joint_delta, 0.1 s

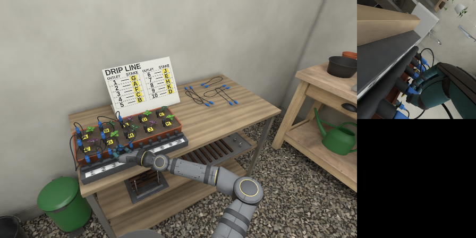R joints 69 83 89 116 -29 -1 -140, 589 110 931, 98 16 -10, -15 99 5, 7, tips 11 29 104, 19 48 106, 3 50 105. Torso joints 419. Base. Camera -22 106 1544, 71 -32 -63, -40 -91 0

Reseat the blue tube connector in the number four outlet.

R500505494501497499498493t504529486i497480490m501491495 B500500500
